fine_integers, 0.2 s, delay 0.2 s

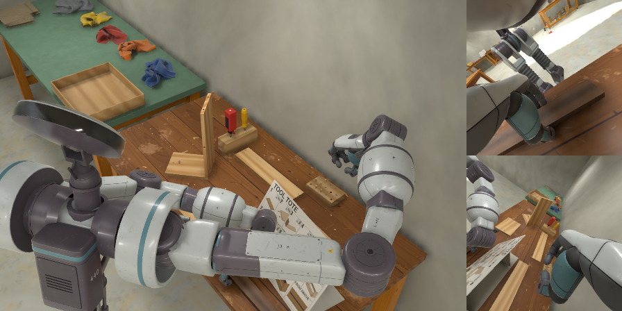R 579 -602 432, 0 -1 -100, 64 76 -1, 6, tips 24 39 133, 27 77 135, 9 55 93. L 361 -285 23, 1 1 -100, 80 -60 0, 55, tips 22 -20 153, 30 -96 155, 6 -96 154. Base. Camera -616 -596 1500, 72 23 -66, 29 -96 -1
57940,-60178,43174,10768,29503,-222,621,2424,3927,13313,2678,7716,13531,891,5460,9281,36063,-28528,2271,-28056,-14072,-119,5514,2154,-2007,15318,2987,-9561,15451,579,-9561,15438,0,0,0

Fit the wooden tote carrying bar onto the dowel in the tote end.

57960,-60191,43130,10769,29507,-225,644,2407,3918,13317,2676,7711,13535,893,5460,9291,36029,-28537,2269,-28055,-14071,-111,4448,2157,-2104,15322,2984,-8609,15452,582,-9002,15441,8,14,3
